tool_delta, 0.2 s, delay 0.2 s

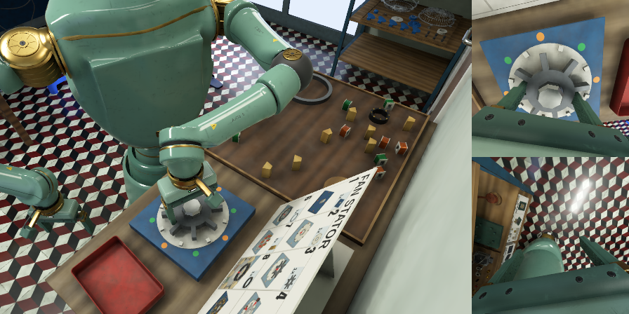R -468 827 445, 0 100 0, -100 0 2, 110. L -91 621 383, 0 100 0, -87 0 -50, 85. Base. Camera 1491, 1 75 66, 100 -1 0

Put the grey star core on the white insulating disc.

R500500500 L501500500500500501514 B500500500
